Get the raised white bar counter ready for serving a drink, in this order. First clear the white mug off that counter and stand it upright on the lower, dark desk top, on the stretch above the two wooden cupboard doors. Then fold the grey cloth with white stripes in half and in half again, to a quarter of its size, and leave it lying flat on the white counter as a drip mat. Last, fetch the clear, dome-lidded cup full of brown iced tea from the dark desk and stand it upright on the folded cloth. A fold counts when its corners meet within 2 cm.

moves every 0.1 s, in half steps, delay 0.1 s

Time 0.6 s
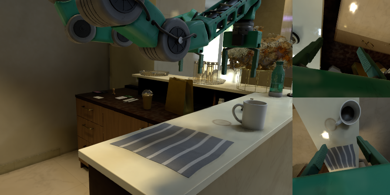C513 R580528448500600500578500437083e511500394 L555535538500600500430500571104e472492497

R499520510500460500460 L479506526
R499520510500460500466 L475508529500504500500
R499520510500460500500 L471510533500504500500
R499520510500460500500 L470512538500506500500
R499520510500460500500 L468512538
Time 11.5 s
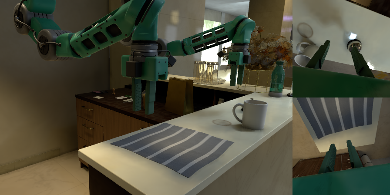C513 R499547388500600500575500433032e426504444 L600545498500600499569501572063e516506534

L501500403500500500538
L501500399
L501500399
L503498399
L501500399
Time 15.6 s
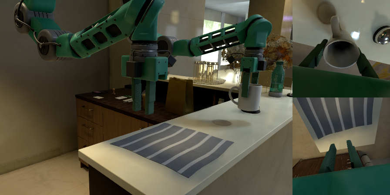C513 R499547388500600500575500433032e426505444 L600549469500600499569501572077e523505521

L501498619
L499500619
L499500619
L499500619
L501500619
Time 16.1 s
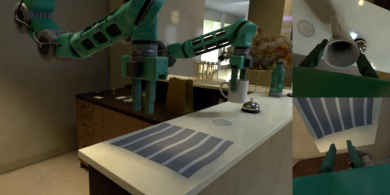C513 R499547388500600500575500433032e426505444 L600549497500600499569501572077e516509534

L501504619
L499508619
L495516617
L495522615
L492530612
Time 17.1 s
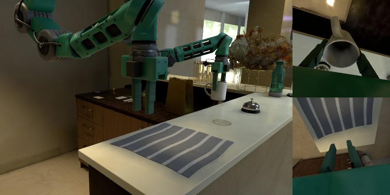C513 R499547388500600500575500433032e426505444 L598559551500600499569501572077e505514548

L482564593
L482566593
L482566593
L484566592
L484566592
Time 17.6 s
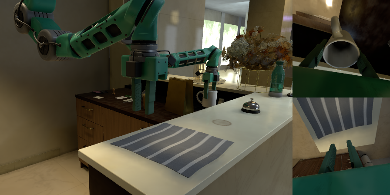C513 R499547388500600500575500433032e426505444 L593577578500600499569501572077e503518551

L482568593
L482570589
L485574582
L489580562
L494586541
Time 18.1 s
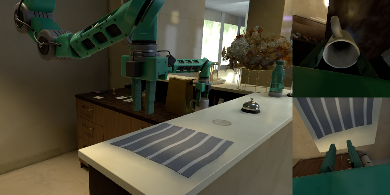C513 R499547388500600500575500433032e426505444 L588596600500600499569501572077e506520557

L496588521
L501584506
L502564500
L502542498
L502518500
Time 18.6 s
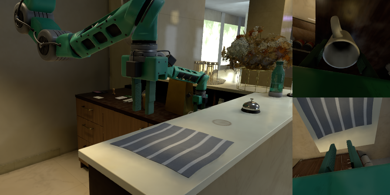C513 R499547388500600500575500433032e426505444 L587615605499600499569501572077e511521561

hold
hold
hold
L502500500
L502504500
L500508500
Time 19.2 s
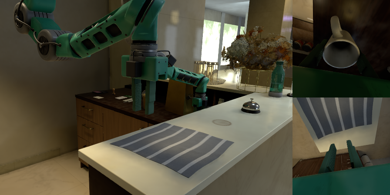C513 R499547388500600500575500433032e426505444 L587619605500600499569501572077e512522561

L500508500
L500508502
L500498500
hold
hold
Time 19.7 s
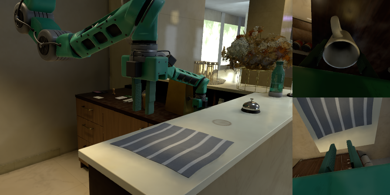C513 R499547388500600500575500433032e426505444 L588621606500600499569501572077e512522562

hold
hold
hold
L502498500500500500527
L502500500
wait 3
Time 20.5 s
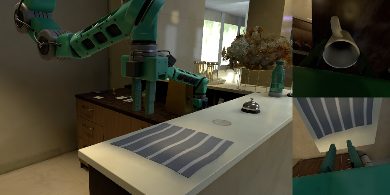C513 R499547388500600500575500433032e426505444 L588621605500600499569501572078e512522562

hold
hold
hold
hold
L500492500
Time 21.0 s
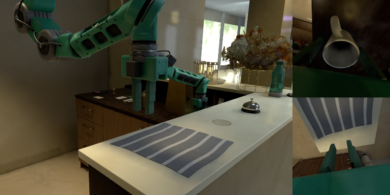C513 R499547388500600500575500433032e426505444 L588621605500600499569501572104e512522562

L500480500
L500456502
L500430500
L500406496
L497394488500502500500
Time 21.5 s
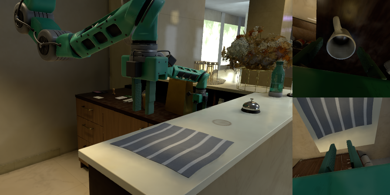C513 R499547388500600500575500433032e426505444 L588610605500600499569500572104e510522560

L489398469500510502500
L482412444498522502500
L475424422498530502500
L471430415500532502500
L470432411500532500500
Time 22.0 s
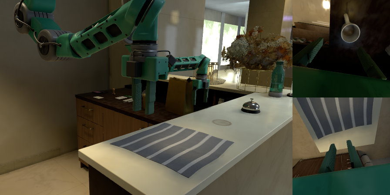C513 R499547388500600500575500433032e426505444 L584587594500600500579500561104e500520553

L472432409498534500500
L472432409498534502500
L472434409500532502500
L470438407500532502500
L469442405498534502500
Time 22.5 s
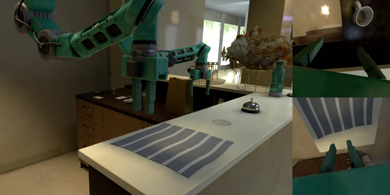C513 R499547388500600500575500433032e426505444 L577570572500600500593500538104e487518547

L471448401498534500500
L473454396498534500460
Re500502500 L470462395500532502460e469480507
L472466392500530502460e477482511
Re500502500 L472472390498528500500e483486514
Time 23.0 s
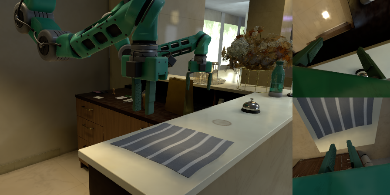C513 R499547388500600500575500433032e426505444 L570559549500600500599500513104e477514546

L474480390498526500460
L474486388498526500460
L473492386498526502460
L473498386498526502460
L475502386498526500466
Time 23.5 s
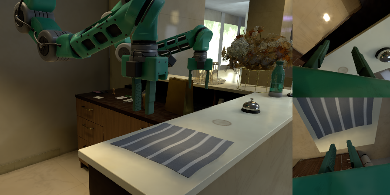C513 R499547388500600500575500433032e426505444 L563554519500600500599500488062e476512550

L475502386498524500500
L475504386498524500500
L475504386498524500500
L475504386500524500500
R500502500 L475502386500526502500
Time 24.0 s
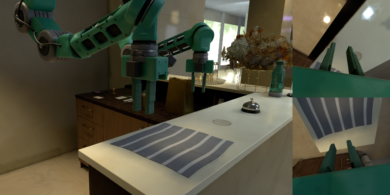C513 R499547388500600500575500433032e426505444 L556554491500600500594500467032e483514549

R500504500 L475502384498526502500
R498510498 L475504386498524500500
R496516498500502500500 L475504386498524500500
R496522498 L475502386498524500500
R496526498500502500500 L477502386498524500500
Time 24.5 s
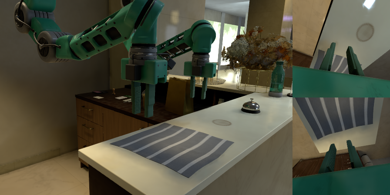C513 R499549387500600500574500433032e426506444 L550555463500600501585501448032e494514537

R496528496 L476502390498524500500
R494526497500502500500 L479502400498522500500
R496518498 L483502419498518500500
R498512500 L490502443498512500500
R500506500 L495502470500508500500
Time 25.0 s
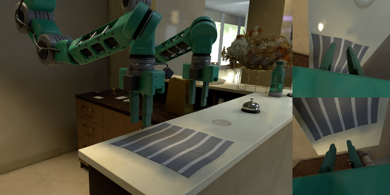C513 R498555387500600500573500432032e425508445 L545555439499600500575501433032e500512521

L499500488
hold
hold
R500502500e500512500 L500504500e500514500
R504512504 L498514498498498500500
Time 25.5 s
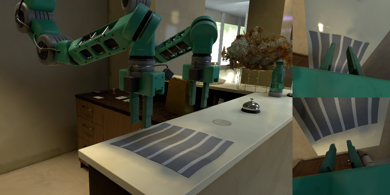C513 R498556387500600500573500432032e425508445 L544555437499600500573501432032e501511518

R513524507 L495526494
R526544515500498500500 L493546491500496498500
R532564519500496500500 L493568489500494498500
R526572517 L493576493
R517568508500498498500 L497568494
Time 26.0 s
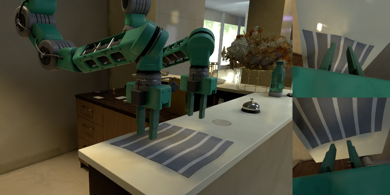C513 R502566390499600500574500433032e426513444 L543566435500600500575500434032e501515519

R508554503 L500554496
R502540502 L500538498
R502520500 L500520500
hold
hold
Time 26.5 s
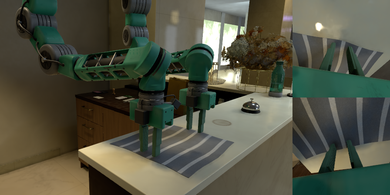C513 R504576390500600500575500434032e426516445 L543576434500600500575500434032e500518519

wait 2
R500502500 L500502500
R500506500 L500504500
R500508500 L500506500
R500508500 L502506500
R500506500 L502508500
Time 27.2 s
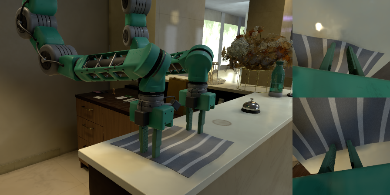C513 R504577391500600500575500434032e426516445 L543577435500600499575500434032e500518519

R500506500 L500508500
R498508500 L498508500
R498508500500500500492 L498510502500500500490
R498508500 L498510502500500500490
R498508500500500500490 L498510502500500500490
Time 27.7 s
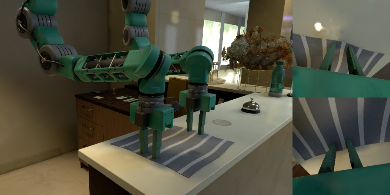C513 R504578390500600500575500434031e426516445 L543578434500600499575499434032e500518519

R498508500500500500490
R498508502502500500490
R498508502502500500490 L498510504500500500490
R498506502500500500492 L498508502500500500490
R498506500500500500495 L498508502500500500491
